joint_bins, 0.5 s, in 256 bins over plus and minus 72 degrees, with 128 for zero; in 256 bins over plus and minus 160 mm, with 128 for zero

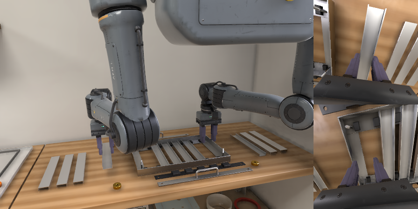R joints -4 3 -22 99 8 -94 12, 383 -123 57, 0 -1 -100, -4 100 -1, 40. L joints -9 -6 19 105 -26 -96 9, 364 308 64, 0 -1 -100, -5 100 -1, 33. Torso joints 728. Base. Camera -473 260 458, 95 -18 -26, -19 -98 -3

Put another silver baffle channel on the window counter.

135 126 111 121 132 128 141 109 131 132 137 116 127 137 120 66 128 128 128 128
